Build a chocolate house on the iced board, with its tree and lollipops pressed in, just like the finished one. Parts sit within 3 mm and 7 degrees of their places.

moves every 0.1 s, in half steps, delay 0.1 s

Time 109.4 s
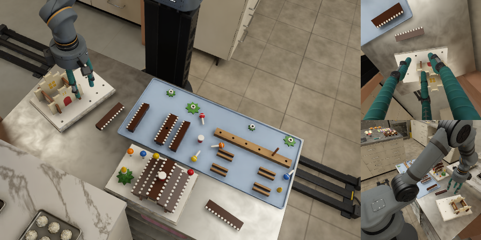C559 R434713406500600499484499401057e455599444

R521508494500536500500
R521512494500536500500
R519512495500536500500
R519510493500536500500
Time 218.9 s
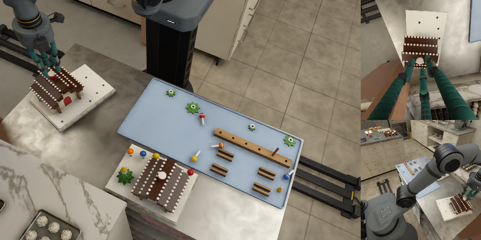C559 R408702416499600501600501507034e451619456

R594498485500500500500
R599506483500500500488
R600510486
R602510486500500498500
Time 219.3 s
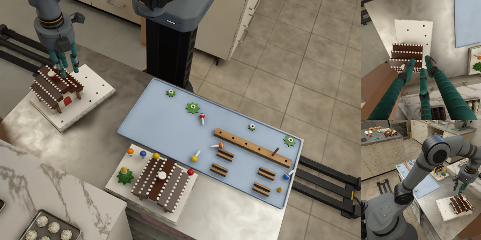C559 R427701413499600500600501507032e465614457

R602510486
R599508490
R597506489
R597506489
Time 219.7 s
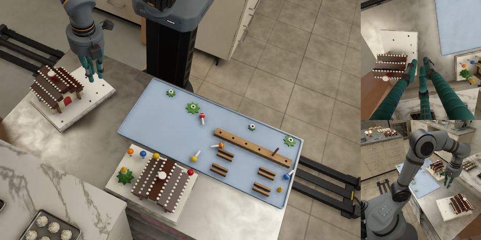C559 R451703410499600500600501507022e482610458

R598508487500500498500
R598510487
R596516485e556502494
R597522483
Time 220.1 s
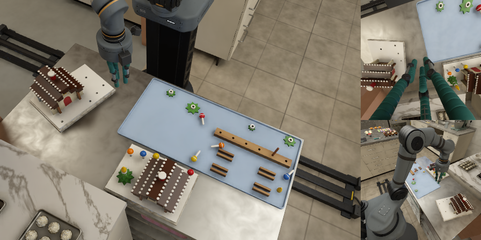C559 R472705407499600500600501507022e495610458

R597526483
R594528485
R594528487
R594528487
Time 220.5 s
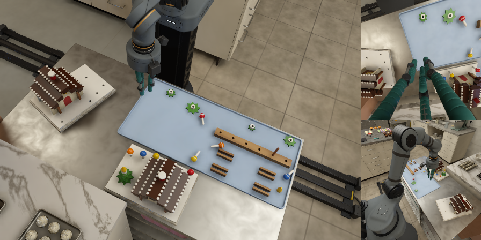C559 R493711404499600501600500507022e505611455

R596528487
R596528487
R598530487
R598530487
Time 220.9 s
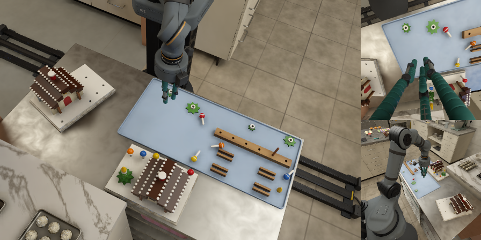C559 R514717401499600501600501507022e516615451

R590530486
R576528485
R553520489
R531512496
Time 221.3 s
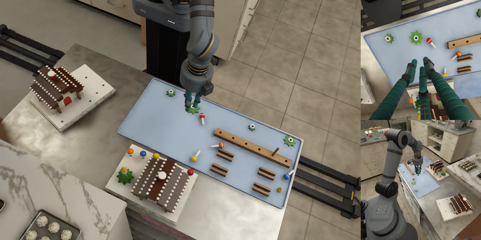C559 R530723398499600501600501507022e524619448

R514504499
R504500499
hold
hold
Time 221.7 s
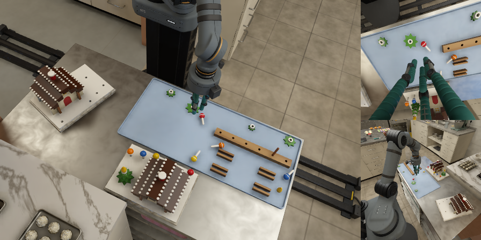C559 R535725398500600500600500507022e527620447

hold
hold
B500503500
B500511500
B500522500
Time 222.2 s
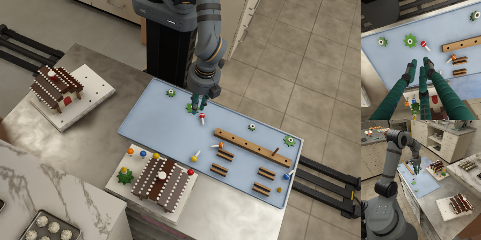C559 R536724397500600500600500507022e528620446

B500534500
B500544500
B500552500
B499559500
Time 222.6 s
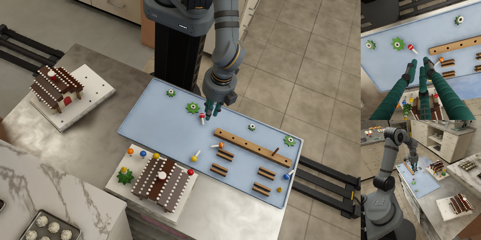C559 R552724389500600500600500507022e544620439

B499564499
B500566499
B500566500
B499564500
